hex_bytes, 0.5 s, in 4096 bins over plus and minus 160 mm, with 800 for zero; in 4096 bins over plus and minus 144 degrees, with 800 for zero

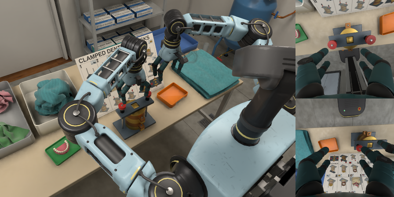R 120 608 706, 1 100 1, -83 1 -56, 75, tips 19 -45 131, 19 47 131, -19 47 131, -19 -47 131. L -13 658 618, 1 100 0, 89 -1 47, 76, tips 19 45 131, 19 -47 131, -19 -47 131, -19 47 131. Base. Camera 900, 5 74 67, 100 -7 0

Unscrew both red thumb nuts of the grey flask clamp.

7F8AD4AF97FD8038739128008817FF80077E80080077E8008008838008EB68A90A7FE803830B9D8006EB7DB8009647C18009647C180069C7C1800800800
